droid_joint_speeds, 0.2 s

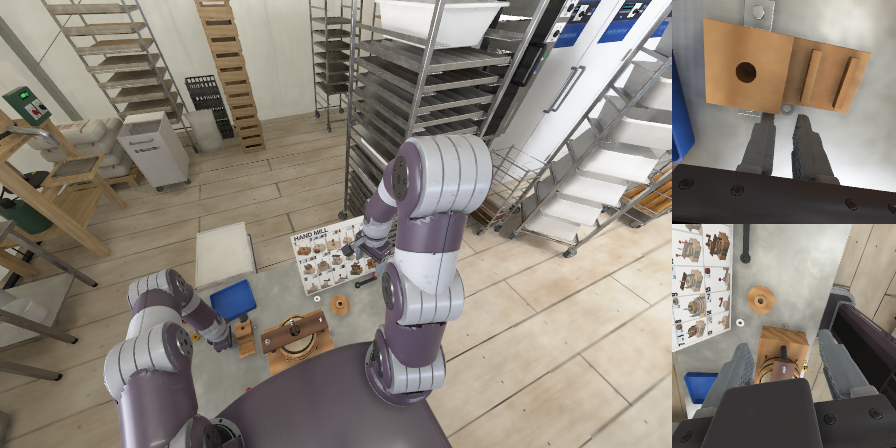R joints 18 19 -9 139 0 30 52, 332 -276 393, 0 0 -100, -94 -35 0, 68. L joints 9 79 13 87 2 1 78, 413 243 30, 0 0 -100, -100 2 0, 21. Torso joints 909. Base. Camera 17 -31 985, 63 -27 -73, -39 -92 0

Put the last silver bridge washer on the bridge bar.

[0.00, 0.00, 0.00, 0.00, 0.00, 0.00, 0.00, 0.28, 0.01, 0.08, 0.01, -0.10, 0.05, 0.01, -0.05, 0.78, 0.000, 0.000, 0.000, 0.00]
